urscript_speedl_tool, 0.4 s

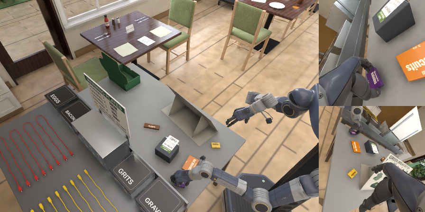R 479 1033 779, -3 98 18, -99 0 -17, 96, tips 15 -12 123, 24 106 124, 7 106 125, -9 40 66, -21 39 59. L 126 1226 487, -6 98 -16, 94 0 -33, 56, tips 15 -12 124, 23 -83 125, 6 -83 125, -10 -40 61, -21 -39 55. Base. Camera 2035, 0 75 67, 100 0 0

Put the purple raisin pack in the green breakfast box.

speedl(in_tool([0.000, 0.000, 0.000, 0.00, 0.00, 0.00]), a=5) # right
rq_move(0) # right
set_thumb([0.000, 0.000, 0.000]) # right
set_index([0.000, 0.000, 0.000]) # right
set_middle([0.000, 0.000, 0.000]) # right
set_ring([0.000, 0.000, 0.000]) # right
set_little([0.000, 0.000, 0.000]) # right
speedl(in_tool([-0.036, 0.001, -0.209, 0.00, 0.00, 0.00]), a=5) # left
rq_move(145) # left
set_thumb([-0.001, 0.041, 0.011]) # left
set_index([0.002, -0.024, 0.003]) # left
set_middle([0.000, -0.021, 0.005]) # left
set_ring([0.000, -0.002, -0.008]) # left
set_little([-0.002, -0.002, -0.006]) # left
set_base([0.000, 0.000, 0.000])
